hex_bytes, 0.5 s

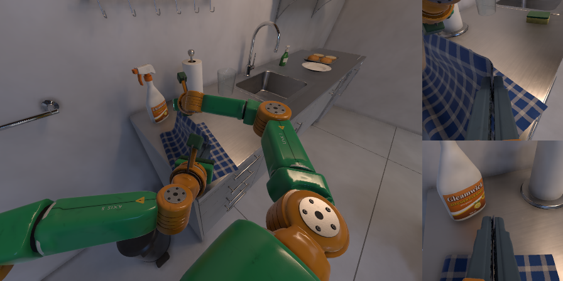R -138 316 524, -41 50 76, 91 14 40, 3. L -14 315 281, 18 41 89, 98 0 -20, 3. Head -42 45. Camera 1369, 0 71 70, 100 0 0

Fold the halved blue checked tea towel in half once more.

6E19478BF7F98118FAF496D18BD9277938008CCF54800800
